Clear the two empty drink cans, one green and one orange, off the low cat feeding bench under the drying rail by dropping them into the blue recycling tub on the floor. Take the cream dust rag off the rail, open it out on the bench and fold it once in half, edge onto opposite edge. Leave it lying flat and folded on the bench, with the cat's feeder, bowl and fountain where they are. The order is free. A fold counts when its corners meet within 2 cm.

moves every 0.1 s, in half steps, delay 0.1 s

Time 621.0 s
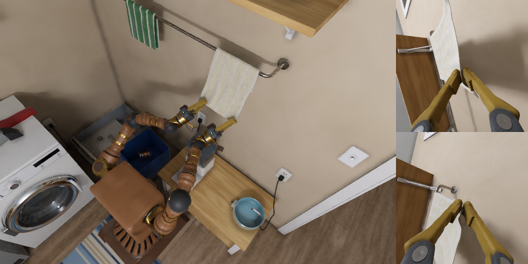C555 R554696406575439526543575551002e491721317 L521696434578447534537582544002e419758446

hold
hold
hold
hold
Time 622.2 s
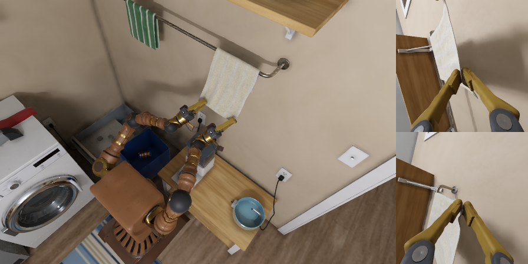C555 R554696406575439526543575551002e492721316 L521696434578447534537582544002e419758446

hold
hold
hold
hold
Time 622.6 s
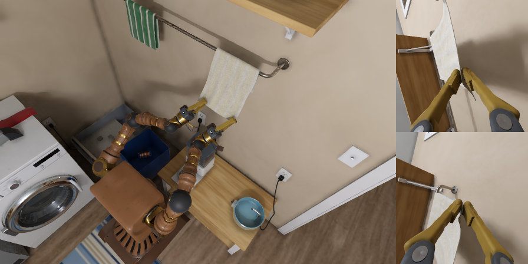C555 R554696406575439526543575551002e492721316 L521696434578447534537582544002e419758446

hold
hold
hold
hold
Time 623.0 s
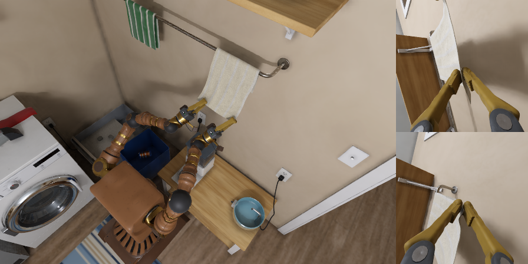C555 R554696406575439526543575551002e492721316 L521696434578447534537582544002e419758446

hold
hold
hold
hold
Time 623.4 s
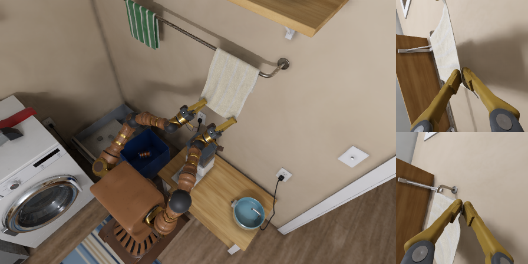C555 R554696406575439526543575551002e492721316 L521696434578447534537582544002e419758446

hold
hold
hold
hold
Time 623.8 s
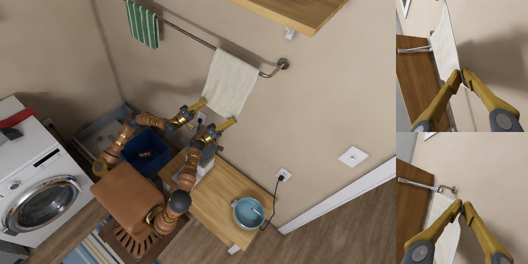C555 R554696406575439526543575551002e492721316 L521696434578447534537582544002e419758446

hold
hold
hold
hold
